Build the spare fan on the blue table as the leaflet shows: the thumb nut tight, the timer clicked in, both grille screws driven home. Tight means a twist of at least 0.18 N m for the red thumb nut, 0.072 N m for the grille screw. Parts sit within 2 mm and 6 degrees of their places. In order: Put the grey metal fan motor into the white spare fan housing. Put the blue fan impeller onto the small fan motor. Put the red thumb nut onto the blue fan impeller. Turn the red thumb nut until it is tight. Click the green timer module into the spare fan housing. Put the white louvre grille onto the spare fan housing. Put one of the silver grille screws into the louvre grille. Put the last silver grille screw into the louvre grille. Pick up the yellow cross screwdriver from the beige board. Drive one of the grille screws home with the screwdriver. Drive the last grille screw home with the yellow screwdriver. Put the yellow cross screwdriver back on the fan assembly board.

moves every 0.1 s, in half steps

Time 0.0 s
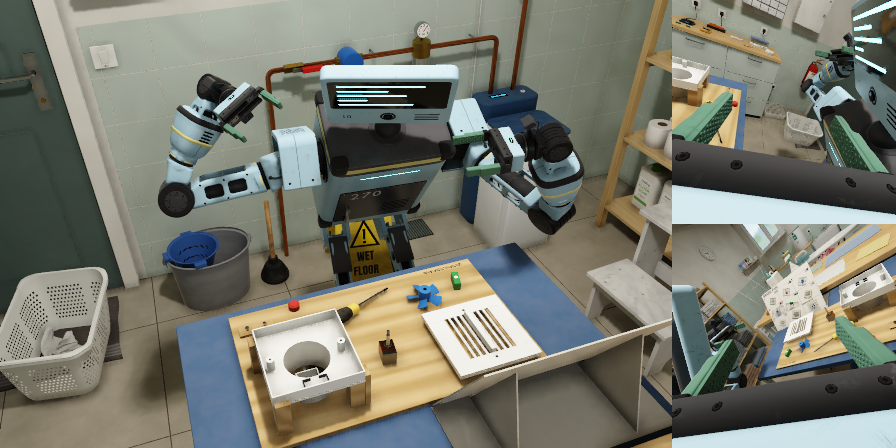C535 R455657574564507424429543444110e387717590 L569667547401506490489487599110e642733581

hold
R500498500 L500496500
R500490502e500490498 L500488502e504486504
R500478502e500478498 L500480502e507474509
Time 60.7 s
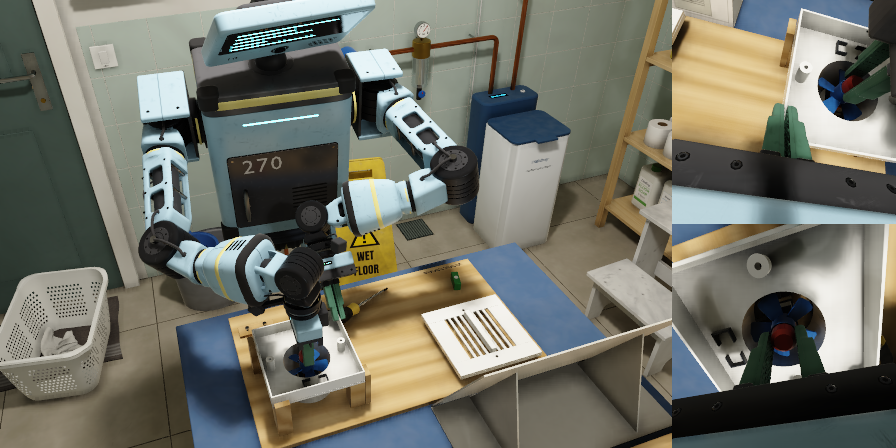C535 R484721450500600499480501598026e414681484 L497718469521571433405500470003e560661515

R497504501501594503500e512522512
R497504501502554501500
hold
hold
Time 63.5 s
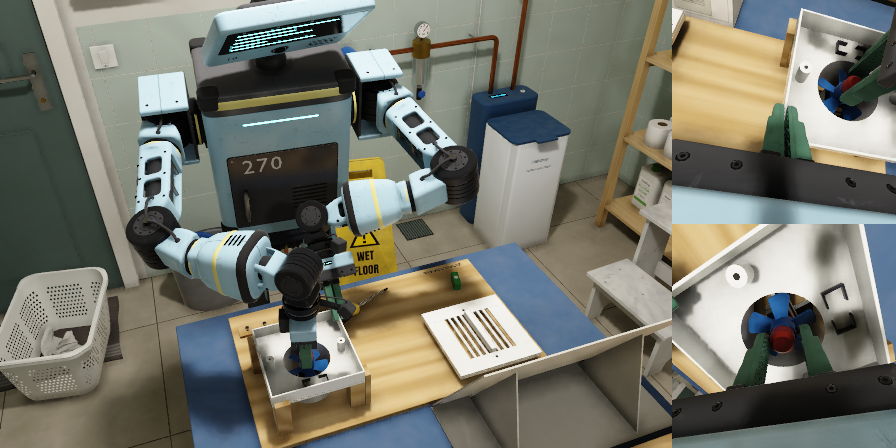C535 R484721450500600500508500400035e411669480 L497718469521571433405500470003e560661515

R500498500501392498500
R500500500500390500500
R500500500500390500500
R500500500501392498500
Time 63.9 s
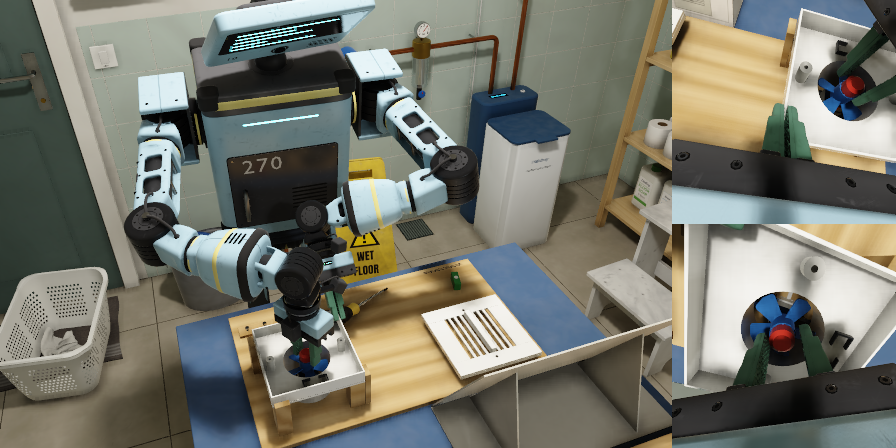C535 R484721450500600500584500446035e411667479 L497718469521571433405500470003e560661515

R500500500501392498500
R500500500500392500500
R500498500500390500500
R500498500500390500500
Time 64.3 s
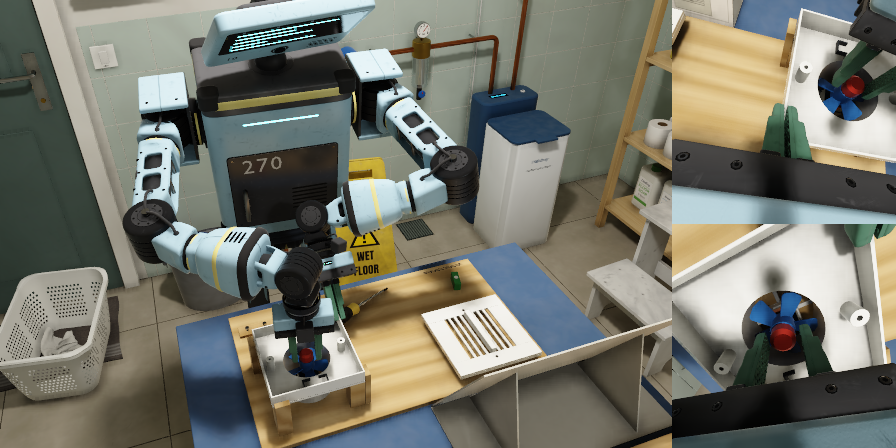C535 R483721450500600500597500525035e411664478 L497718469521571433405500470003e560661515

R500500500500392500500
R500500500501426498500
R501500498500468500500
hold
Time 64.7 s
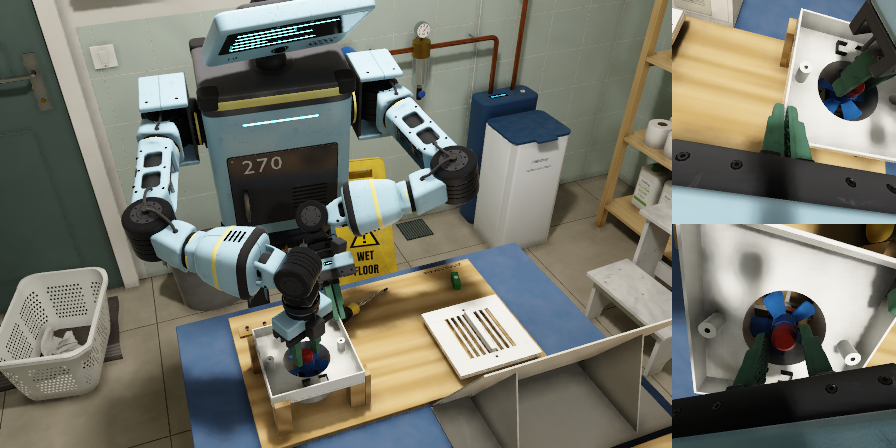C535 R483721450500600500569500572035e411663478 L497718469521571433405500470003e560661515

R502500501500500500465
hold
hold
hold
R500500500500502500500
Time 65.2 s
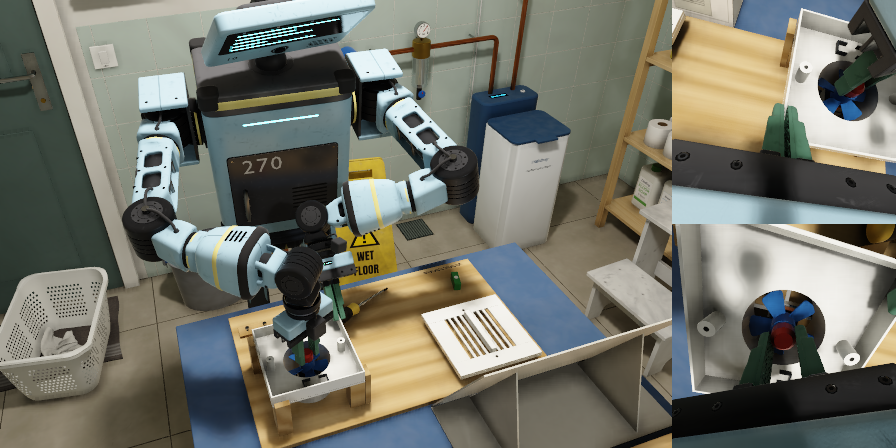C535 R484721450500600500569500572026e411663478 L497718469521571433405500470003e560661515

R500500500500532500500
R500500500500572500500
R500500500500596500500
R499500502500604500500
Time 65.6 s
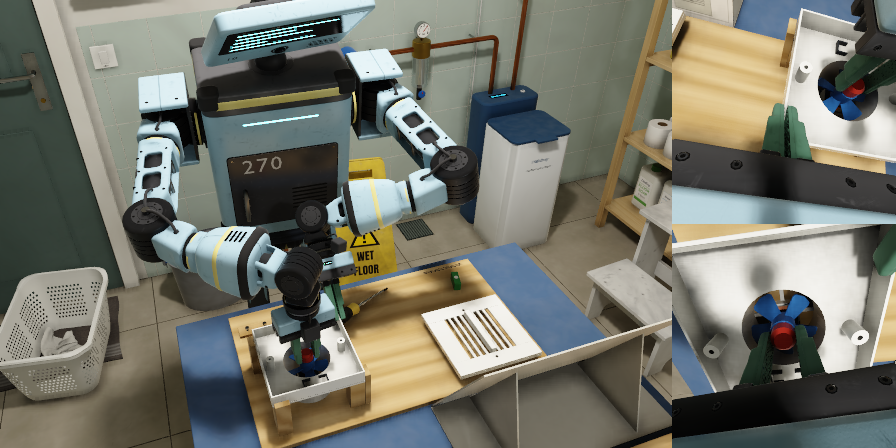C535 R483721450500600499594500535026e411664478 L497718469521571433405500470003e560661515

R499500502500604500500
R500502500502602501500e501516503
R500502500502604501500
R502502501500604500500
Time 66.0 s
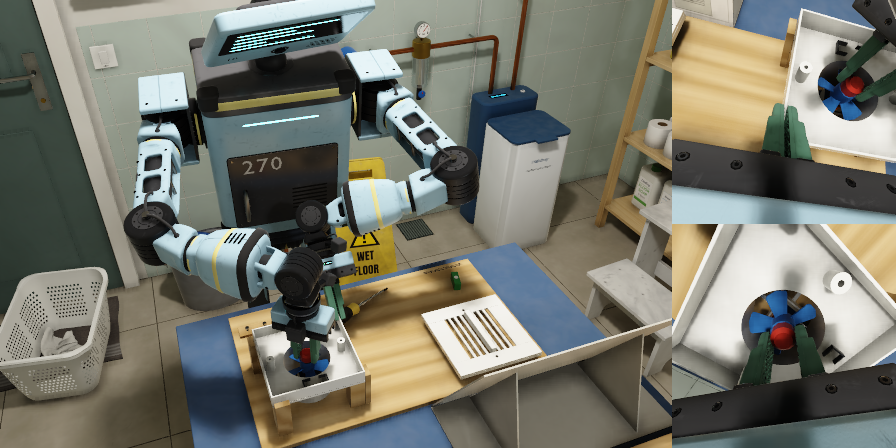C535 R483721450500600500591500458026e411666479 L497718469521571433405500470003e560661515

R502502501500604500500
R502502501500604500500
R500502500500602500500
R500502500500604500500
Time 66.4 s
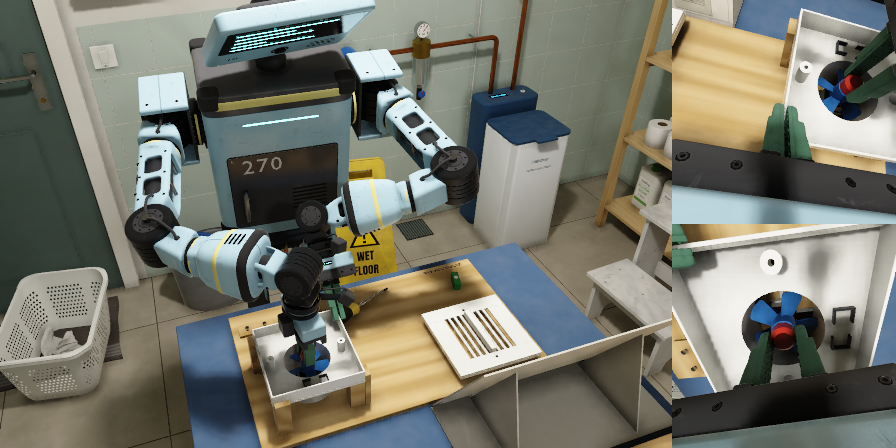C535 R483721450500600500535500406026e411668479 L497718469521571433405500470003e560661515

R500502500500604500500
R502502501499604502500
R500502500499606502500
R500502500499606502500
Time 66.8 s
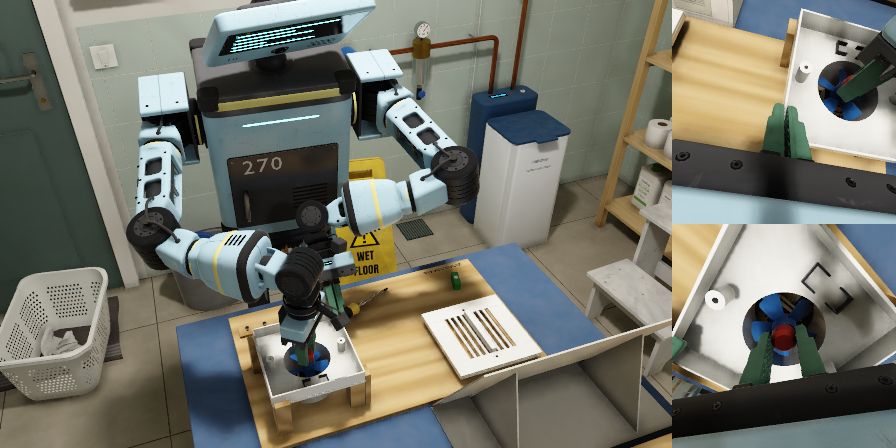C535 R484721450500600500459500409026e411670480 L497718469521571433405500470003e560661515

R498502499499606502500e504518506
R501502498500606500500
R500502500498604499500
R500502500499606502500
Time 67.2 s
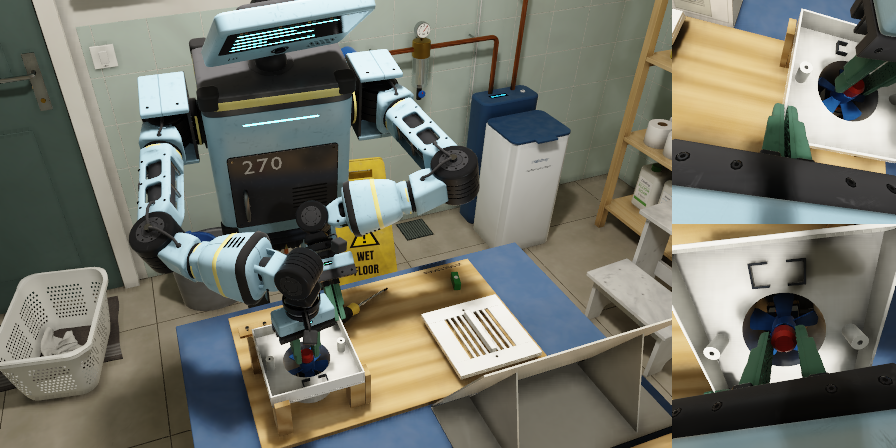C535 R484721450500600500411500455026e412674481 L497718469521571433405500470003e560661515

R498502499499606502500
R500502500499604502500
R500502500499574502500
R500502500500534500500
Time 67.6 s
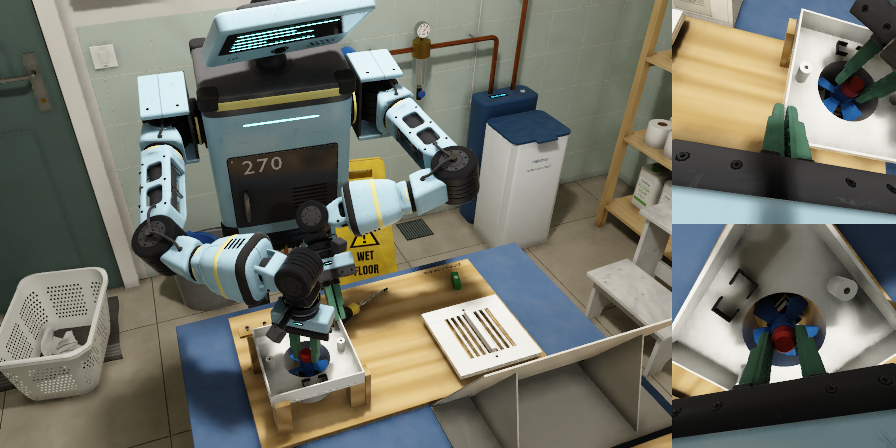C535 R484721450500600500405500531026e413676482 L497718469521571433405500470003e560661515

hold
hold
R500500500500500500515 L500500500500500500518
R500500500500500500514
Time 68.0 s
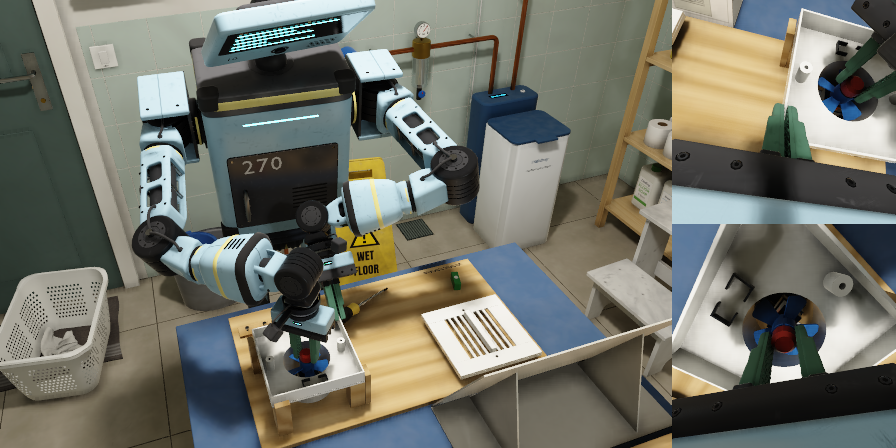C535 R484721450500600500406500534027e413676482 L497718469521571433405500470006e560661515

hold
hold
hold
R500488500 L498492504
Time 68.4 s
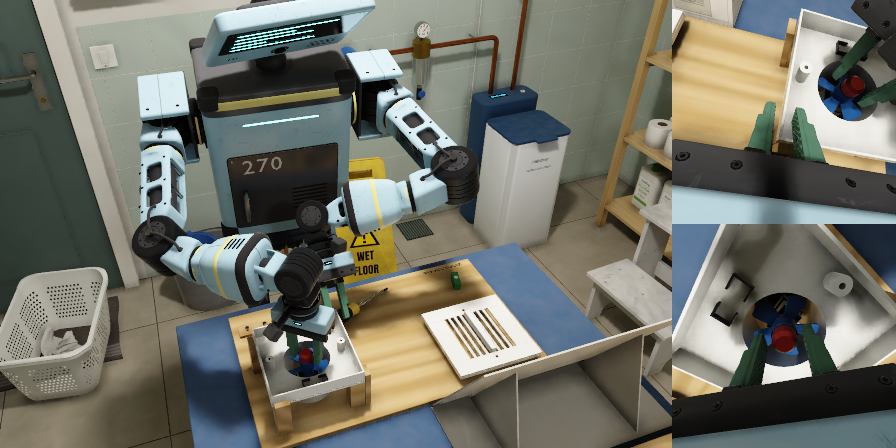C535 R484721450500600500406500535040e413676482 L497718469521571433405500470021e560661515

R500472500 L498480510
R495458502496496498500 L504470520502506501500
R483452508488490497495 L517466530504514500507
R471460515476480495500 L541478539506530501500
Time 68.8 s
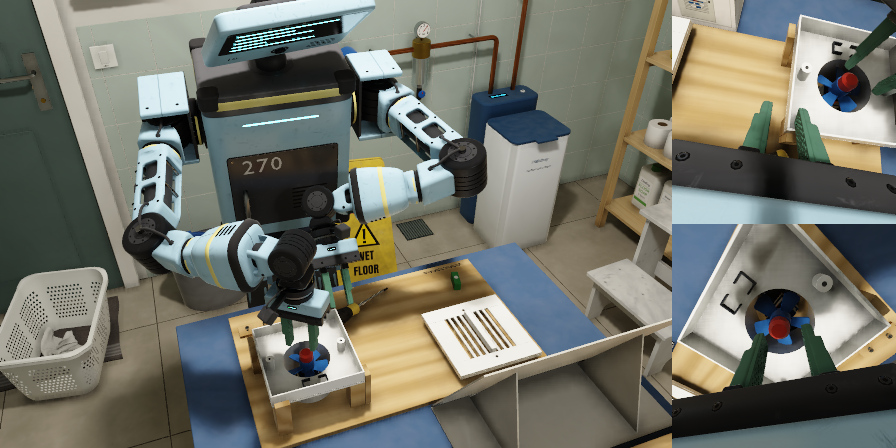C535 R481711451502600493404504529035e409673480 L499711474515572432402500478028e565658517

R459480523466470493493 L567496546510546502505e618466583
R451492530460466495500 L581512553513554501500e632466614
R445492532457464498496e406514513 L586516558513558500505e625470635
R445492532456464499500 L583520559513558500500e606474646
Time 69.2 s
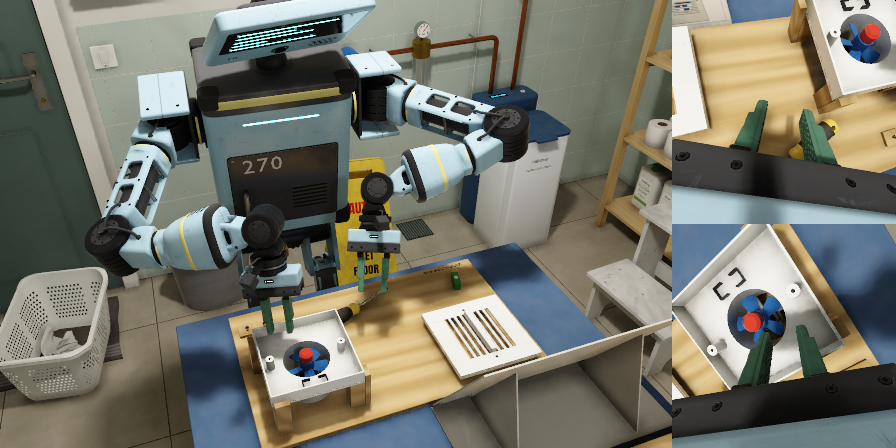C535 R470710457511593465401513501028e389675482 L517714486489578439402501519037e591651540

R446492530457466502500 L580522559514558498500e581470644
R453490529461472504497 L575516552512552499505e550458620
R460492525467476505500 L566514544510544498500e532464597
R465494519471480506500 L557514538508538497500e520480575
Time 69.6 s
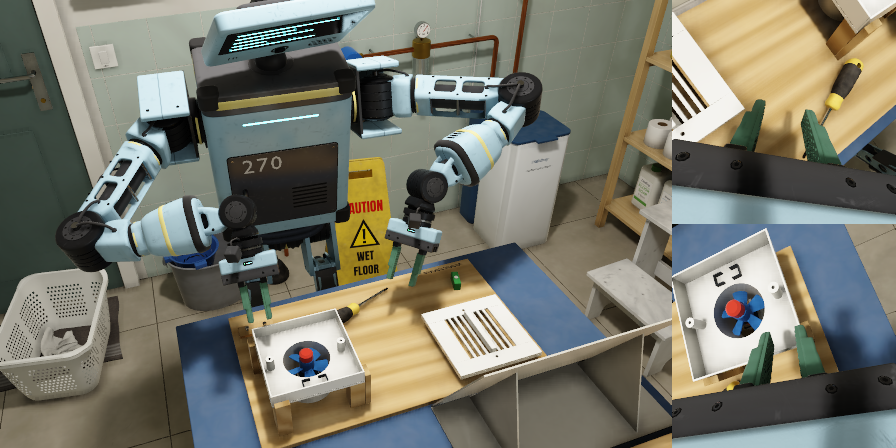C535 R460707463519580443403507478025e373675486 L533717497470583452415500552042e604644567

R471494515473484505500 L554512536506538496506e513486566
R479498512480490504500 L554512536506538496500e511500562
R485494508486492502500 L554510536505536494500e509516561
R488498508490494502500 L555514539505538494505e506528558
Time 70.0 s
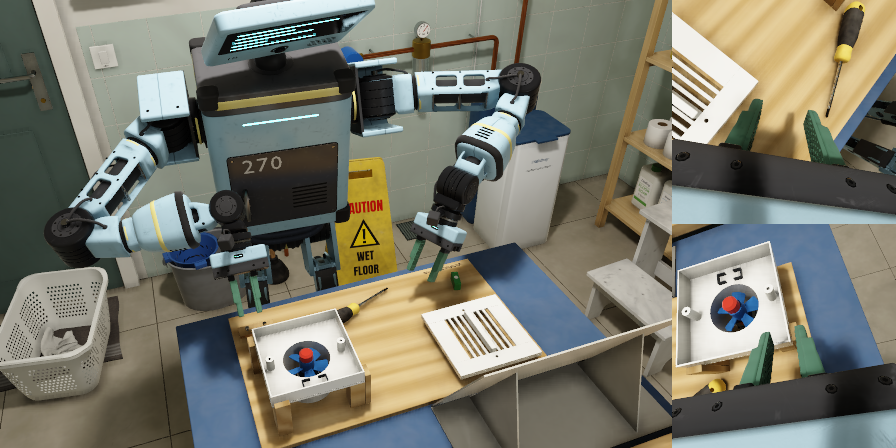C535 R455707466523571434405501469025e367675489 L545720504462586465432500573053e607644582

R493500506495496502500 L562516542505542494500e503528554
L571516546506546492500e502528554
L578516552506550492505
L585516555504556491500
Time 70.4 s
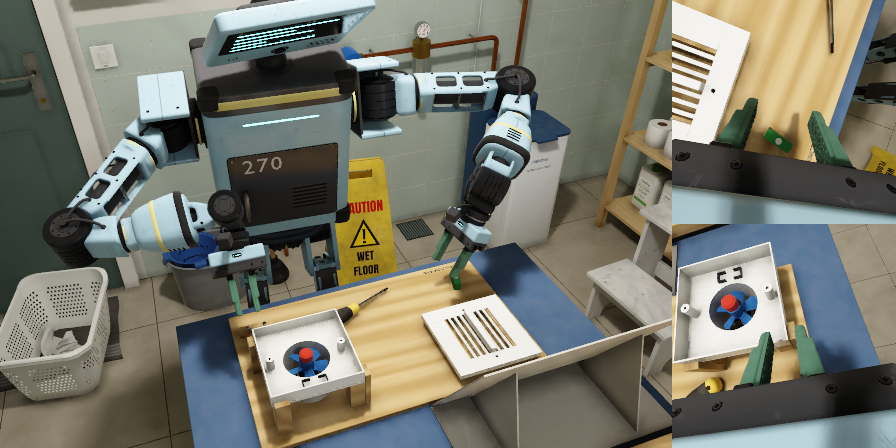C535 R455707466523571433405500468025e365675489 L561723515458589482461500592058e607650594

L578516550504550491500
L559512539503538493500
L534508522503524495500
L514504509
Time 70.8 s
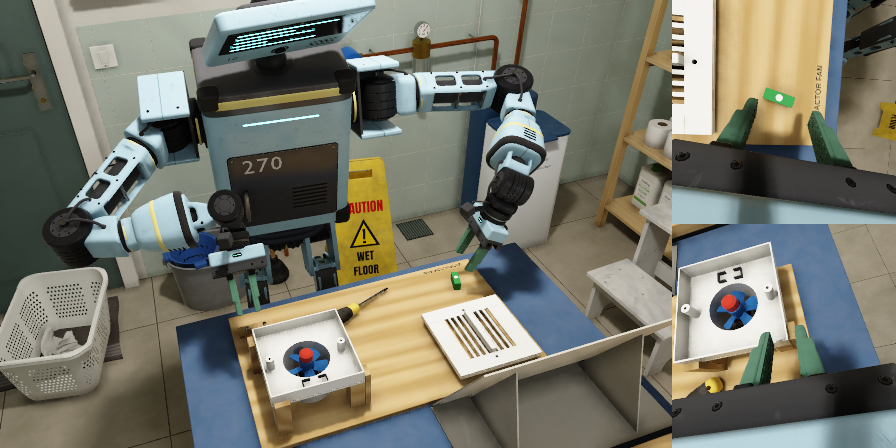C535 R455707466523571433405500468025e365675489 L572725522459591494484499599058e607651598

L504502500501502498503
hold
hold
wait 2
L494522493498512499500
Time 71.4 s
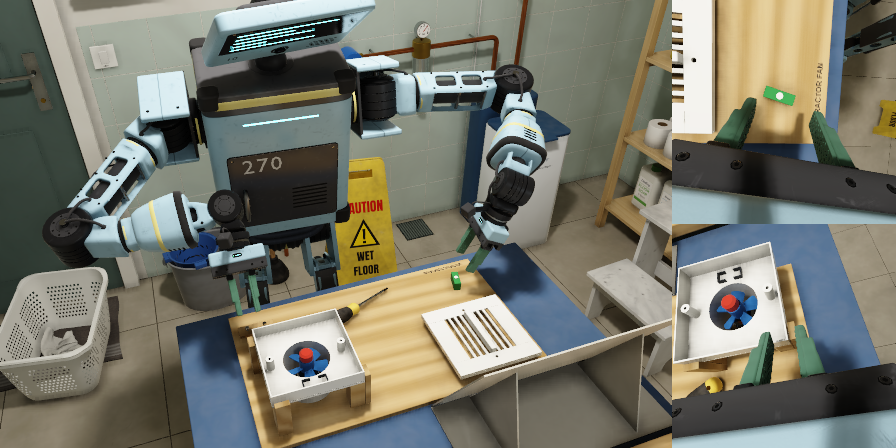C535 R455707466523571433405500468025e366675489 L573726522459591495485499599061e607651597

L488544488498520499500
L483554490498516499500
L481548493498508499500
L486532498
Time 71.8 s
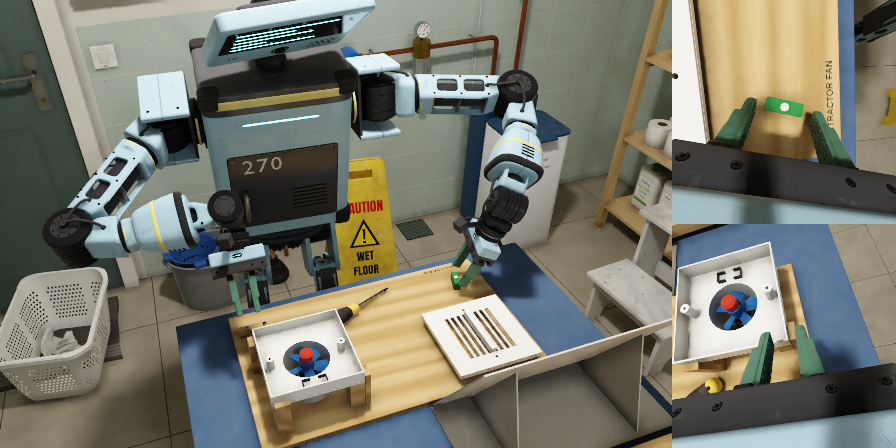C535 R455707466523571433405500468025e366675489 L570735520459591498496500600061e607651588

L491518500500500500460
L497508501500498500460
L500502500500500500460
L500500500500500500460
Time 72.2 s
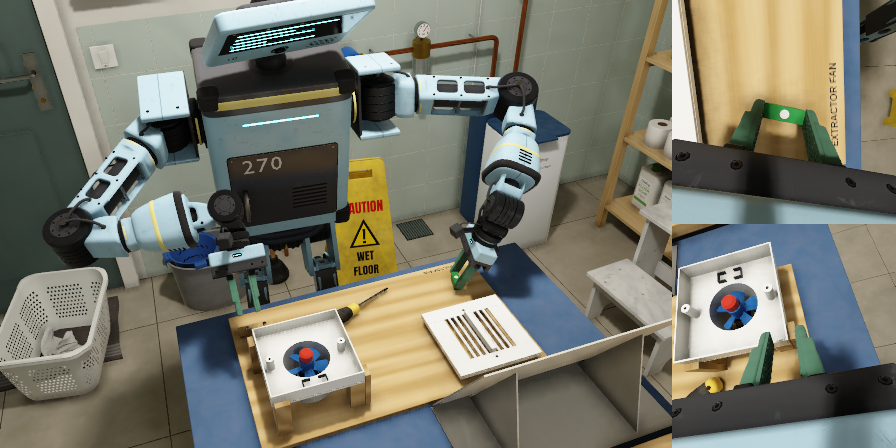C535 R455707466523571433405500468025e366675489 L568738520459591498496501600043e607651587

L500498500500500500490
L500490500500500500490
L498478499500498500490
L490468489500494500500
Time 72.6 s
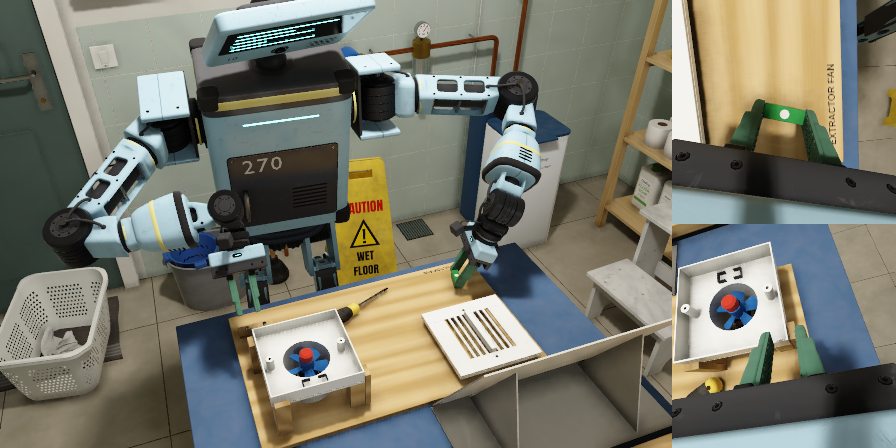C535 R455707466523571433405500468025e366675489 L568736520460591498496500600043e607651588

L476462476500486500500
L454464452500472500500
L436470433500462500500
L430472423500456500500
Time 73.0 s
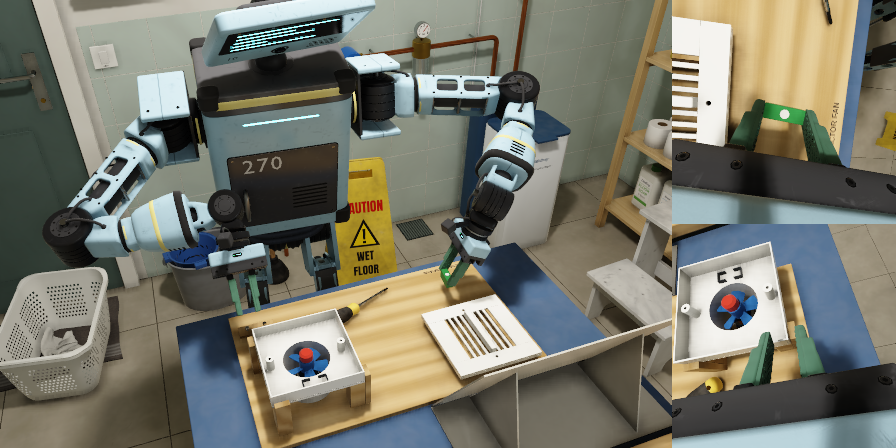C535 R455707466523571433405500468025e366675489 L559728510461591490477500597043e607649582

L430474423500454500500
L429472425498454499500
L429472425498454499500
L432472424497454501500e472476414
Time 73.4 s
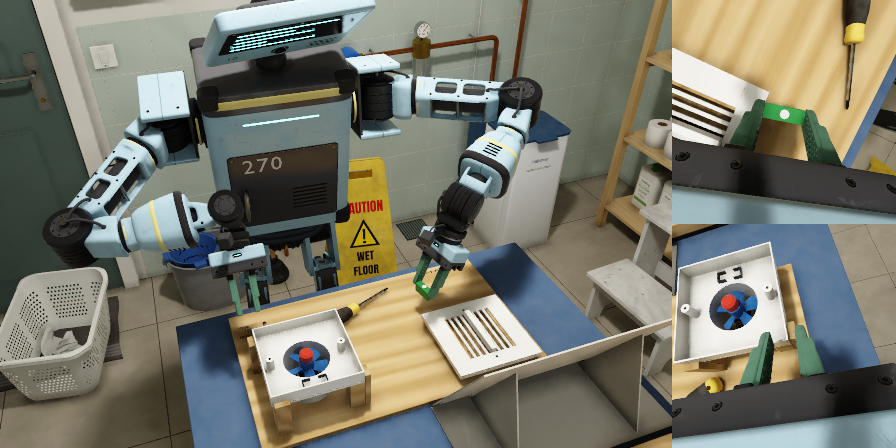C535 R455707466523571433405500468025e366675489 L543722494467591477445501584043e604646565

L432474424499454502500
L433474427500454500500
L433472427500454500500
L433472427498454499500
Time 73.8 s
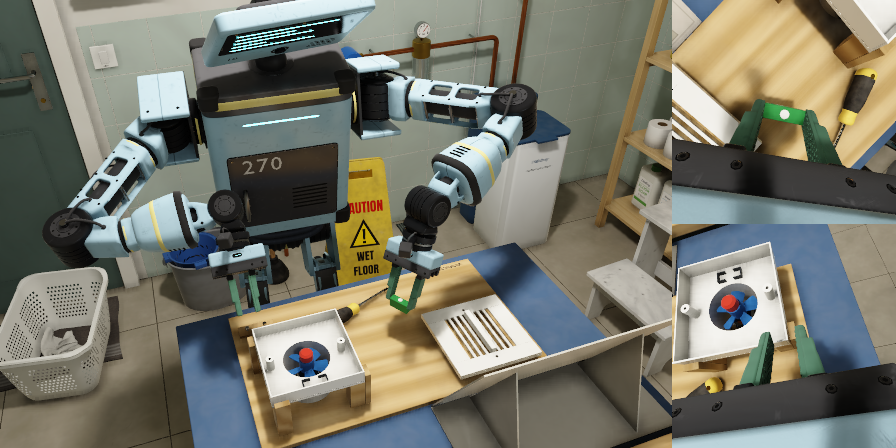C535 R455707466523571433405500468025e366675489 L528716477475591467421500561043e595642546

L432474424498454499500e431480411
L431476426500454500500
L431478426500454500500
L431486426498454499500
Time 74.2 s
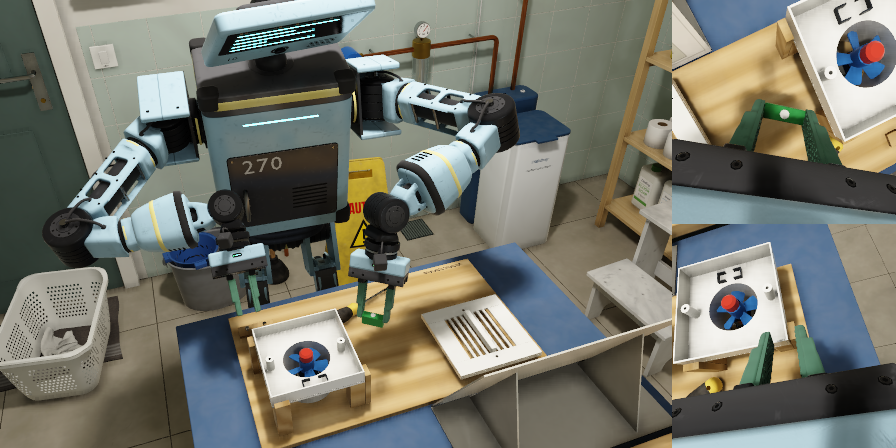C535 R455707466523571433405500468025e366675489 L514712463486591462406500534043e578639527

L431492426498454499500
L431494426498454499500e395500436
L431496426498454499500e387504443
L433498427498456499500e381512451
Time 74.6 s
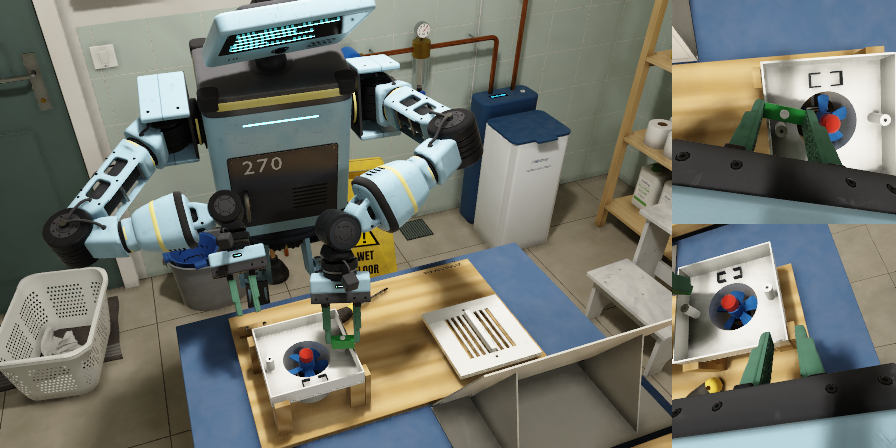C535 R455707466523571433405500468025e366675489 L497710445502591459400501496043e555640513

L435498432497458501500
L449498448497466501500
L468500465498478499500
R500500500 L486500482500490500500
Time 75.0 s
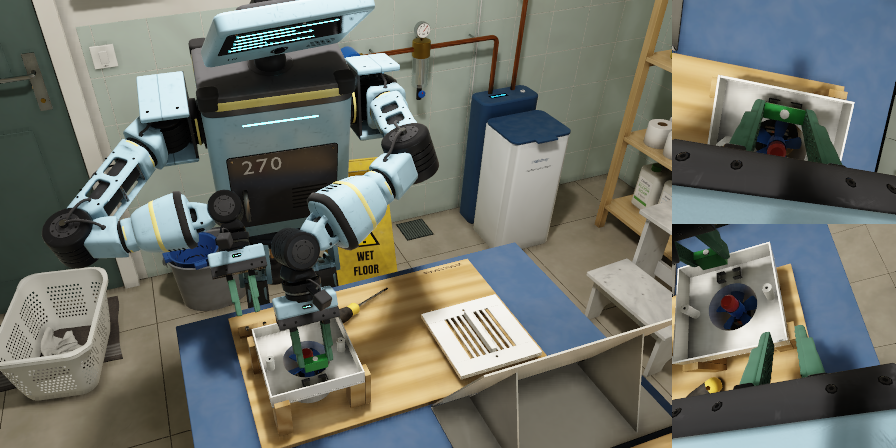C535 R455707466523571433405500468025e366675489 L485710434512591460404500471043e534643507

hold
hold
hold
L501514498
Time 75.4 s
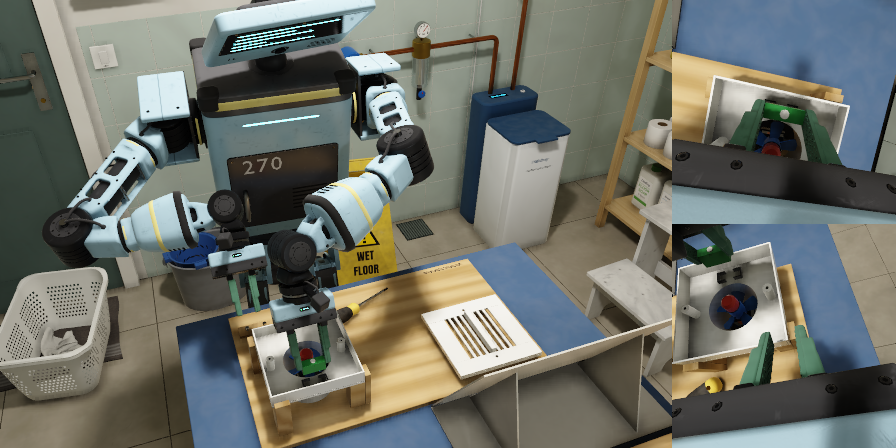C535 R455707466523571433405500468025e365675489 L485710433513591461405500470043e533643507

L502526501499502502500
L502534501499504502500
L504532502499504502500
L502526501
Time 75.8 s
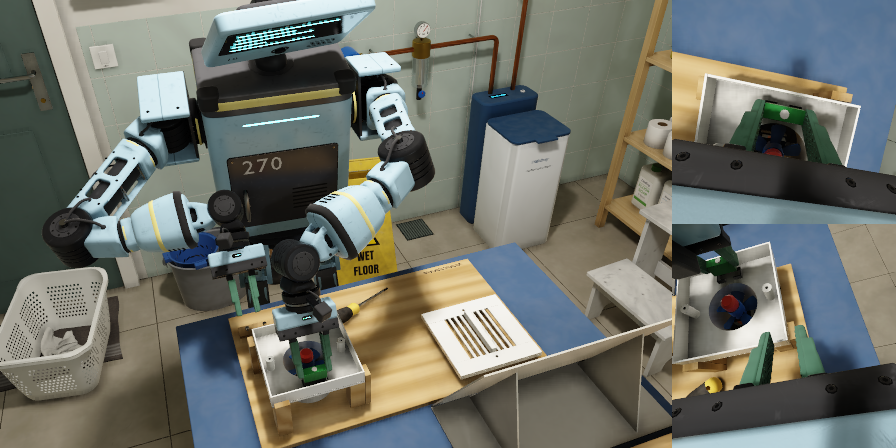C535 R455707466523571433405500468025e365675489 L485716433511591460404499472043e534647507

L500520500
L498516499
L499516502
L499522502
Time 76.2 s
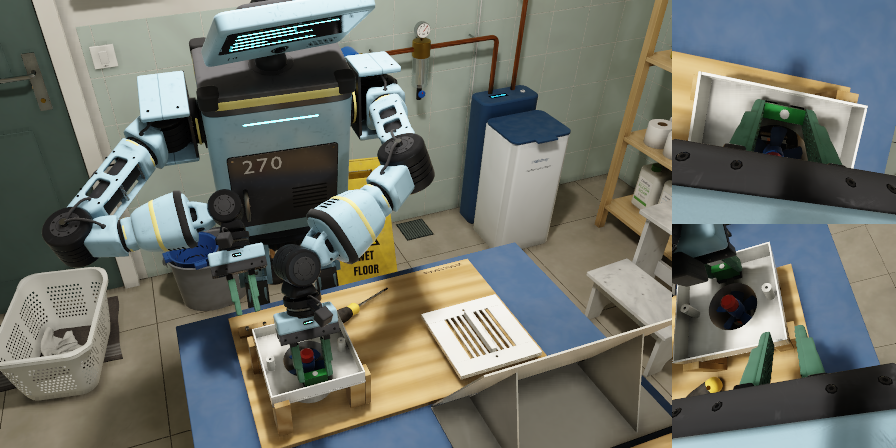C535 R455706466523571433405500468025e365675489 L485718433511591459404499472043e534649507

L499524502
L499520502
hold
L499514502
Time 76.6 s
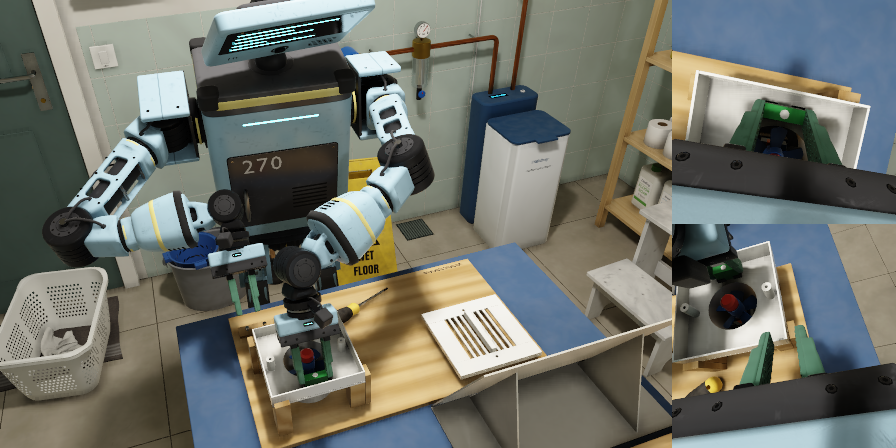C535 R455707466523571433405500468025e365675489 L485720433511590459404499472043e534649507

L499508502
L499502502
L499496502
hold
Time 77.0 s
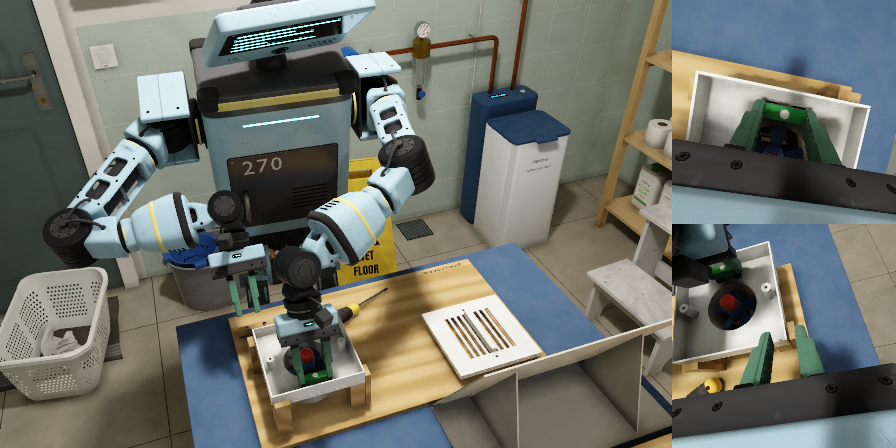C535 R455707466523571433405500468025e365675489 L485720433511591460404499472043e534649506

hold
hold
hold
L498498499500500500515
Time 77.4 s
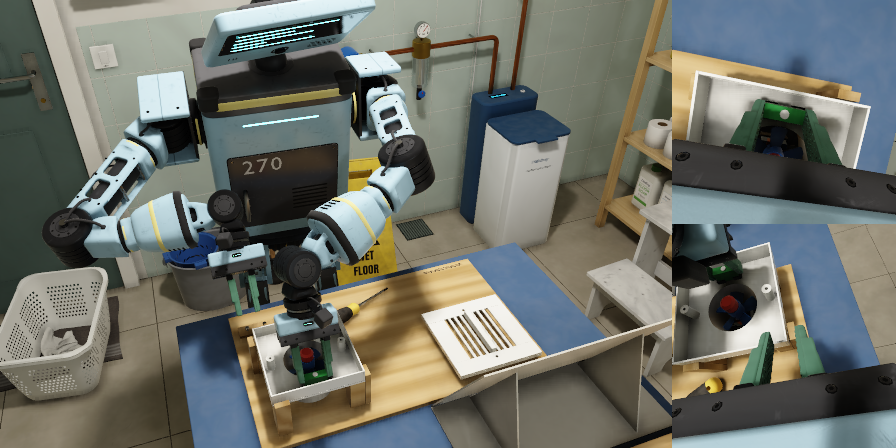C535 R455706466523571433405500468025e365675489 L485719433510591460404499472043e534649506

L500498500500500500510
hold
hold
hold
hold
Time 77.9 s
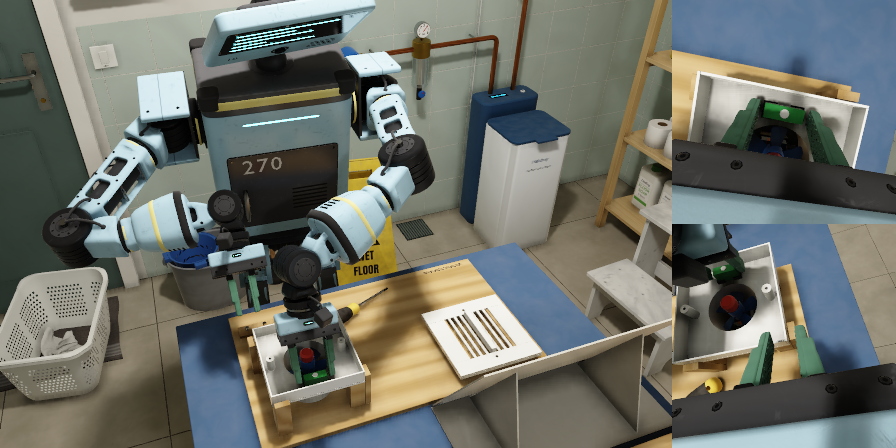C535 R455707466523571433405500468025e365675489 L485719433511591460404499472053e534649507

R504490486498488499509 L500478500
R508476473495472497532 L506458505
R512456464489452495500 L535462521500500500497
R514442469488434492532 L564484538500498500495
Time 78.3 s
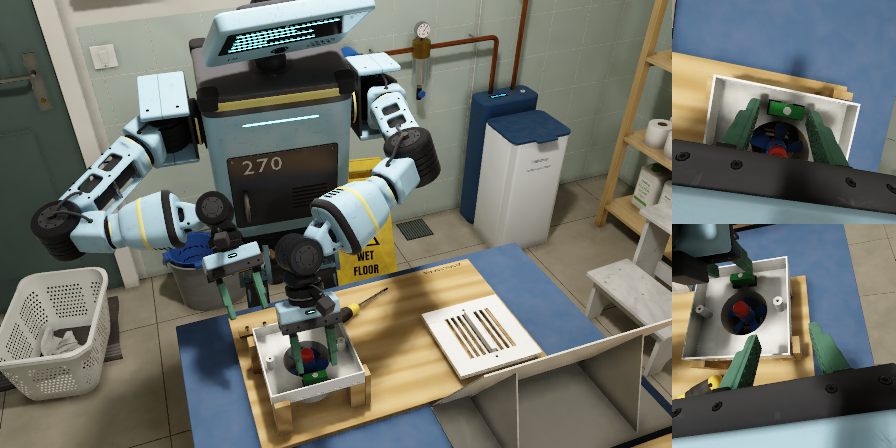C535 R456702461537567436414500450057e358670492 L488713435511591460404499472053e539644507

R508428497487428490500e414438548 L585496549
R500426529490430489519 L592500554501498498500
R498440539492444489500 L593502556e590478540
R496458531495462491500 L593506556e587482545
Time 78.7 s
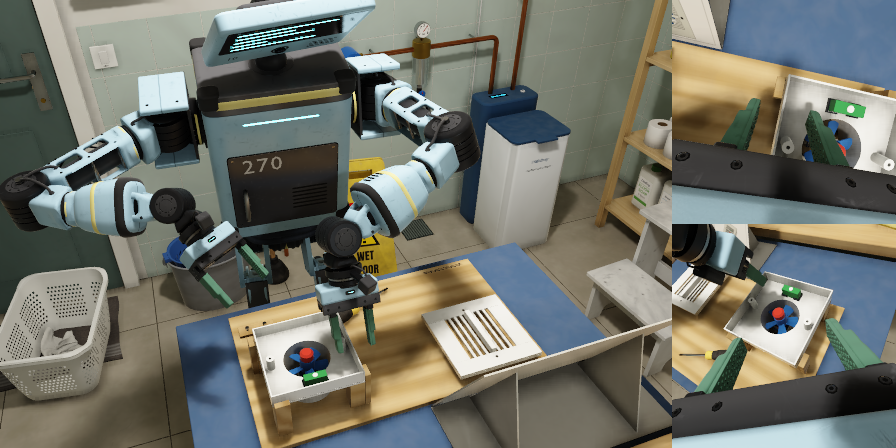C535 R457687465568559457447500415090e342659501 L507712446512591459404499471048e559640514

R499478517498480495500 L594508555500498500494e586488551
L594510555500498500492
R500500500500498500500 L594508555
L591510556501498498497
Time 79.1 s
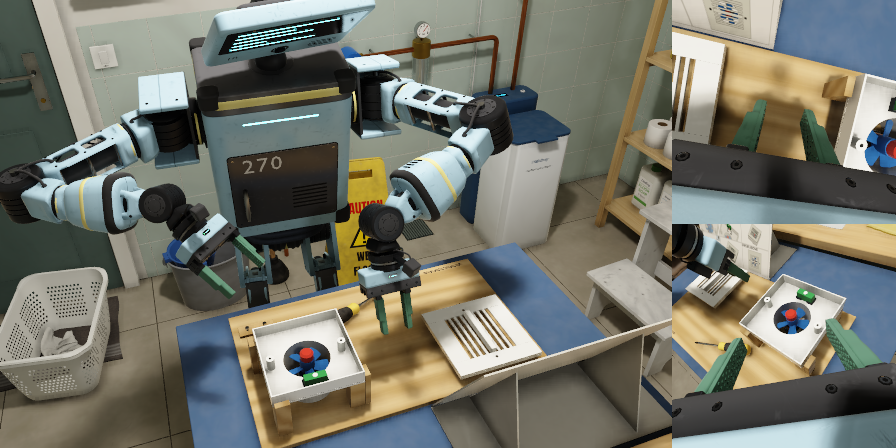C535 R457684467573557463455500410090e340657504 L528714458512590459405499470040e578638527

L591510556e568500567
L591510556501498498497e565500574
L592510554500498500500e563504582
L592510554500498500497e557506586
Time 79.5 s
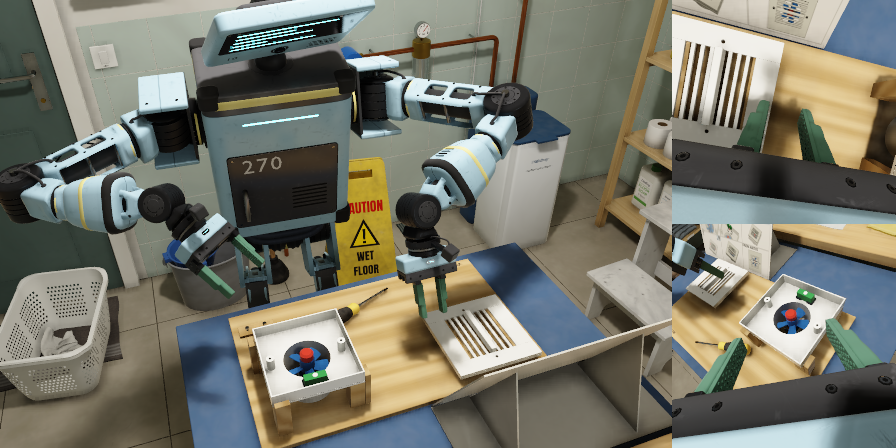C535 R457684467574557463456500410090e340657504 L548715470513590458405500469034e593639544

L591514556e550512587
L586508551500498500500e542512586
R500502500 L567508540
L543508527
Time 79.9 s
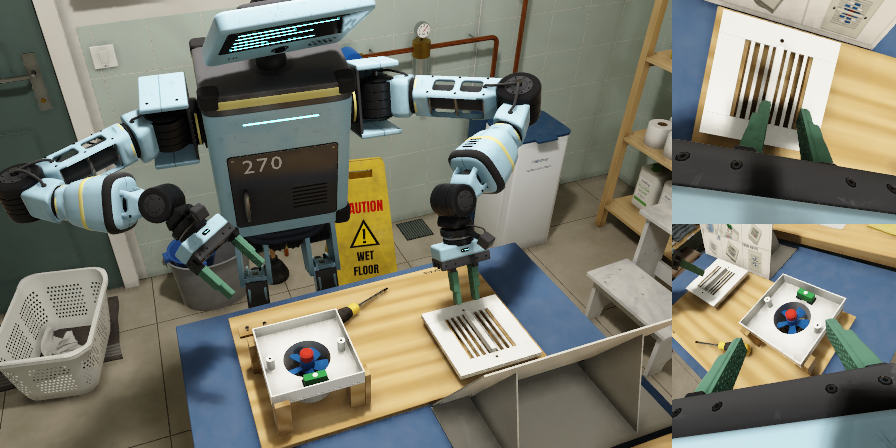C535 R457685467573557463456500410090e340657504 L566718481514590459405500468031e602641561

L522500510
L507500503
hold
hold
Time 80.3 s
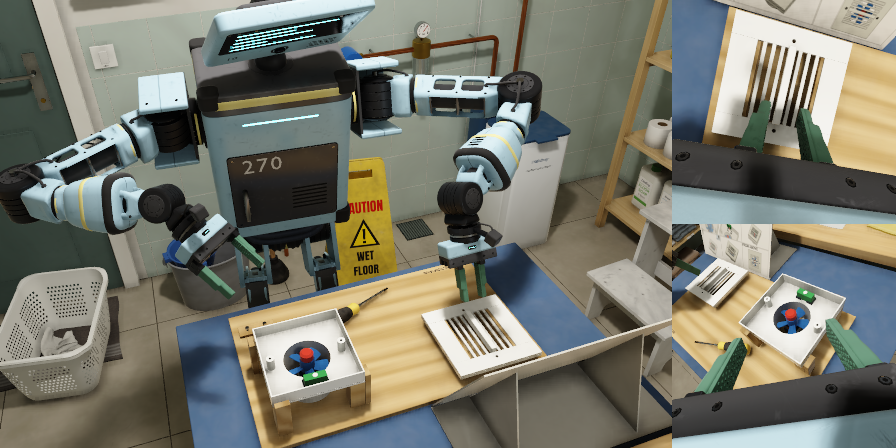C535 R457685467573557463455500410090e340657504 L569718482514590459405500468031e603642565

L507522485
L511544472501502498500
L514560465
L515564463500502500500e485520460
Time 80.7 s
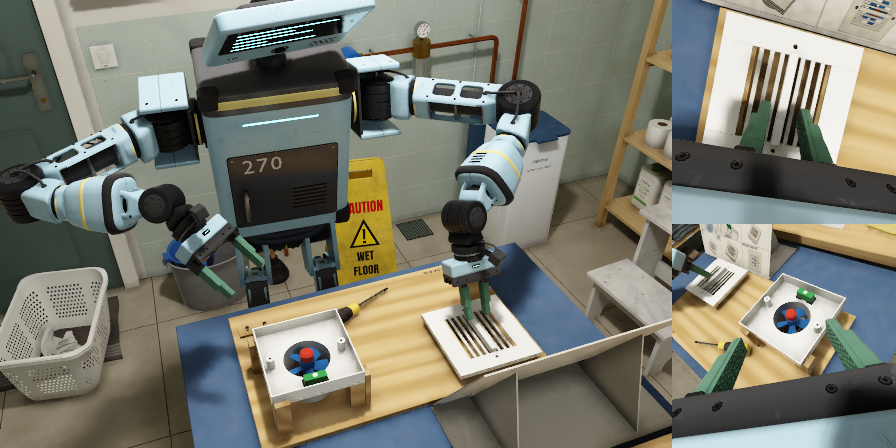C535 R457685467573557463455500410090e340657504 L572728476514590459405501468031e601645559

L510550474e488514470
L504528486
hold
L500504500
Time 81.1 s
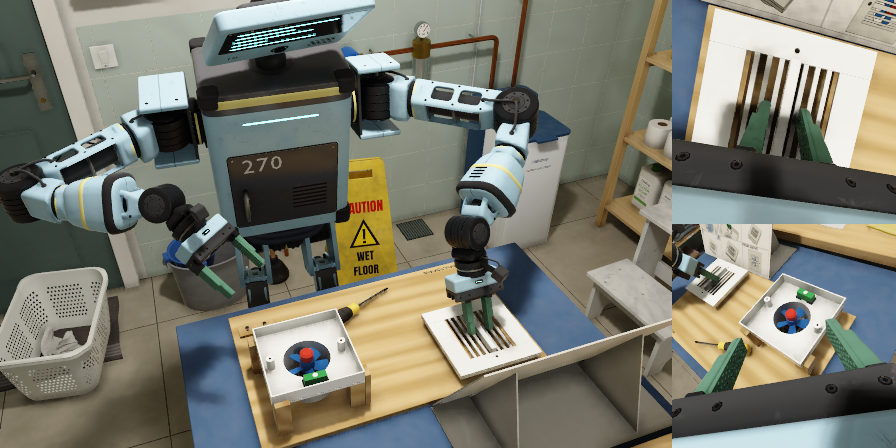C535 R457685467573557463455500410090e340657504 L573734473514590459405501469031e600647555

hold
L500500500500500500469
hold
hold
hold
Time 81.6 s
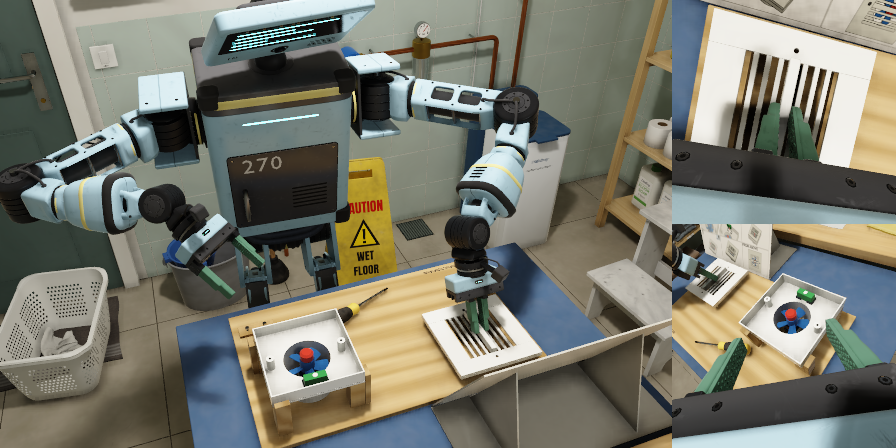C535 R457685467573557463455500410090e340657504 L573734473514590459405501469012e600647555

L500498500
L500490500
L500476500
L498454499500506500500
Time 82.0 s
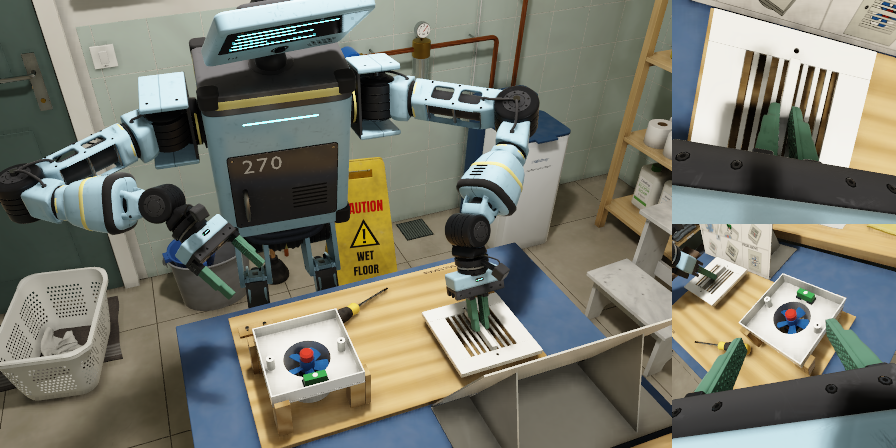C535 R457685467573557463455500410090e340657504 L573731473514590459405501469011e600646555

L498434499500512500500
L498412499500520500500e510462531
L496400500500528500500e510460536
L495394497500532500500e508464535
